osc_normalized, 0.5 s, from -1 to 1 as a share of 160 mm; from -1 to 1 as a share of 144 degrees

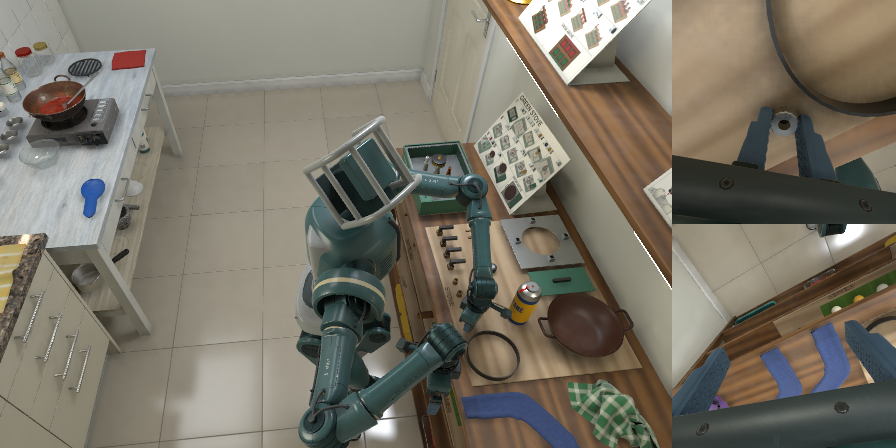R 271 -366 297, 0 0 -100, 0 100 0, 110. L 413 -29 22, 0 0 -100, -51 -86 0, 24. Base. Camera 139 -852 1390, -12 65 -75, 99 16 -1

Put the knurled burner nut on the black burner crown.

[0.000, 0.000, 0.000, 0.000, 0.000, 0.000, -1.00, 0.007, -0.008, 0.117, 0.000, 0.000, 0.000, 0.74, 0.000, 0.000, 0.000]
